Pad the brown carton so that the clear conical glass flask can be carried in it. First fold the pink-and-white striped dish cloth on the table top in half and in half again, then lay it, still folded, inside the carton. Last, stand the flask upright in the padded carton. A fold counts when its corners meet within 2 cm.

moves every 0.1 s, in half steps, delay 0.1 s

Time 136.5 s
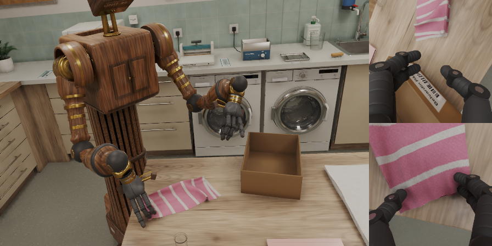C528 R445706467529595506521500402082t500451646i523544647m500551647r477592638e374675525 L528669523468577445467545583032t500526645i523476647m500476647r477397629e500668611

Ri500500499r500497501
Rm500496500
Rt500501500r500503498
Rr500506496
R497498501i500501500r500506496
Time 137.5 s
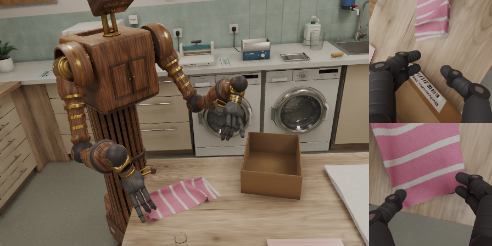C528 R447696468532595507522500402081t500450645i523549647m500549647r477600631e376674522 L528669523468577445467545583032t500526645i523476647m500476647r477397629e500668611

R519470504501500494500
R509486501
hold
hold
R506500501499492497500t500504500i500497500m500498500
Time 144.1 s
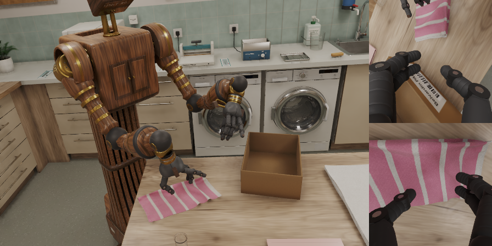C528 R477694477518598512589479540063t500467645i523548647m500548647r477602629e412666530 L528669523468577445467545583032t500526645i523476647m500476647r477397629e500668611

hold
Rm500499500r500501500
R499506502t500502500i500491500m500491500
R498516503502502504500i500488500m500488500r500500501
R498522503505502508500t500502500i500488500m500488500
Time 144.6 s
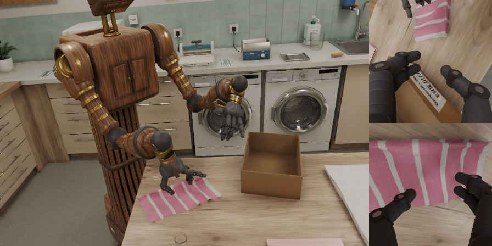C528 R477696478516598513590480539055t500468645i523541647m500541647r477604628e412666530 L528669523468577445467545583032t500526645i523476647m500476647r477397629e500668611

R501524503505500512500i500488500m500488500
R501524503505500515500t500505499i500498499m500498499r500499501
R501522503505500515500t500515496i500491498m500491498r500497503
R499522502504500514500t500502500i500498500m500498500r500499500
R499522502504500514500t500509498i500490499m500490499r500498502
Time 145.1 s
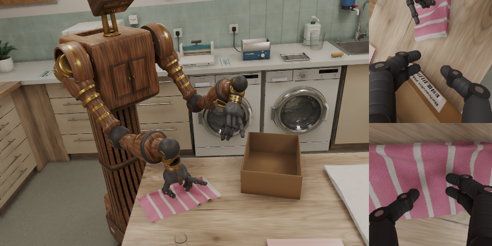C528 R477703479504598518592490538035t500477643i523530646m500529646r477601631e416663528 L529669523468577445467545583032t500526645i523476647m500476647r477397629e500668611

R500520500503500515500t500493502i500499501m500500501r500502498
R502520501501500517500
R503512499500500512500m500503501
Rt500493501
Rt500492502i500501500
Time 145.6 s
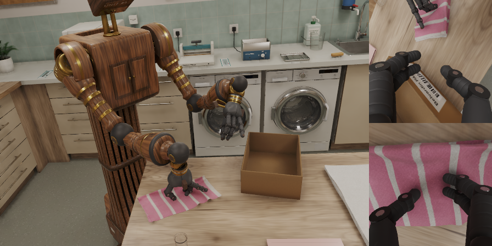C528 R477706479492598519593500538035t500474644i523528647m500527646r477601631e420659526 L528669523468577445467545583032t500526645i523476647m500476647r477397629e500668611

Rt500492502m500503501r500503497
Rt500508501i500491500m500491501r500504496
Rt500506501i500491501
R497508501t500516500i500491501m500490500
Rt500515501i500490500m500489499r500504496
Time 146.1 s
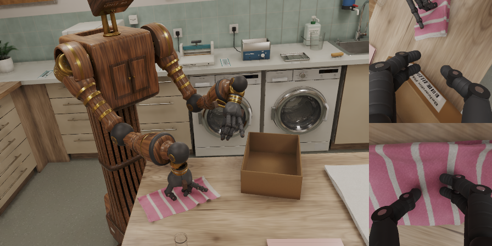C528 R477706478492598519593500538024t500478645i523521647m500520647r477601631e420659526 L528669523468577445467545583032t500526645i523476647m500476647r477397629e500668611

Rt500514501i500490499m500488498
Rt500514500m500488498
Rt500517497m500491498
Rt500520494i500499500
Rt500519491
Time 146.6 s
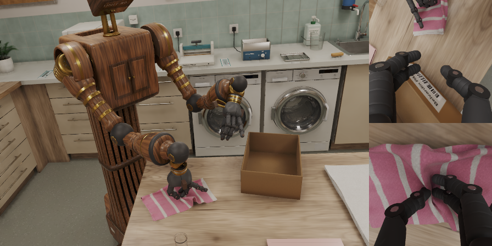C528 R477705478492598519593500538000t500493646i523511646m500510646r477602630e420659526 L528669523468577445467545583032t500526645i523476647m500476647r477397629e500668611

Rt500518488
Rt500513488
Rt500506490
Rt500502495
Rt500499500
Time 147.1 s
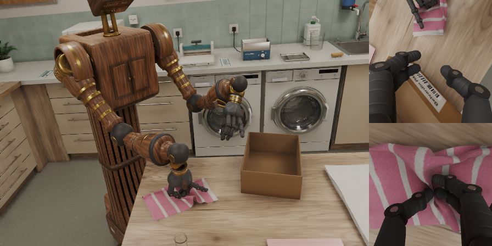C528 R477706478493598519593499538000t500495641i523511647m500512646r477602630e420659526 L528669523468577445467545583032t500526645i523476647m500476647r477397629e500668611

Rt500499502
Rt500499502
hold
R497504501
R497502501
hold
hold
Rt500503499m500492497
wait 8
R497500501
R498494499499500497500
R506478494499502486500
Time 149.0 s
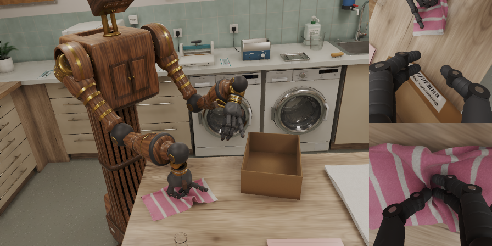C528 R477705478493598519593499538000t500493643i523511647m500510646r477602630e420659526 L529669523468577445467545583032t500526645i523476647m500476647r477397629e500668611

R513458489499504474500
R518444485501504466500
R520436482506504466500
R523432481511504469500
R525432478515504471500
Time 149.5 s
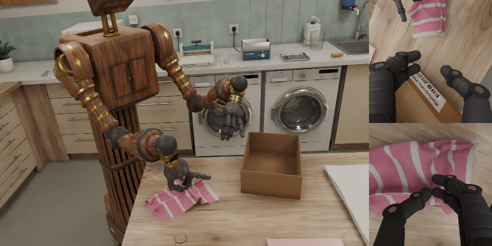C528 R483690474522595523590471534000t500493643i523512647m500510646r477602630e414660521 L528669523468577445467545583032t500526645i523476647m500476647r477397629e500668611

R525434478514504473500
R524434479513504475500
R527432479511508474500
R530436476513512475500
R538452471511524481500
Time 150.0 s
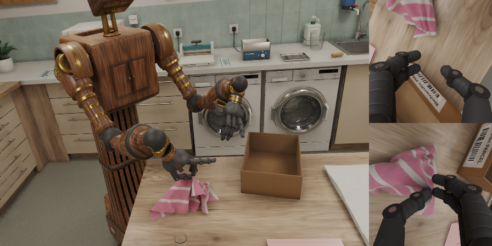C528 R491671468546583531581447523000t500493643i523512647m500510646r477602630e412655510 L528669523468577445467545583032t500526645i523476647m500476647r477397629e500668611

R545468466506536490500
R550482467504544498500
R552492468503550502500
R552496468502552504500
R552496468502552504500
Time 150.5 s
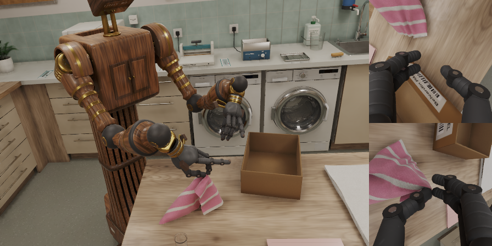C528 R504667459557581515582444489000t500493643i523512647m500510646r477602630e416651509 L529669523468577445467545583032t500526645i523476647m500476647r477397629e500668611

R551494465502552504500
R550496467501552505500
R552496468501550505500
R553496466501550505500
R553496466501552505500
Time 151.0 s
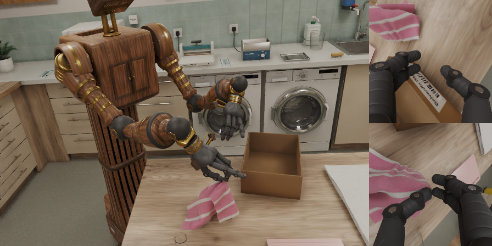C528 R520666447553584488567449446000t500493643i523512647m500510646r477602629e429641511 L528669523468577445467545583032t500526645i523476647m500476647r477397629e500668611

R552496468500552504500
R545496471500544504500
R538496476501536503500
R527496481499528502500
R516498489499518502500
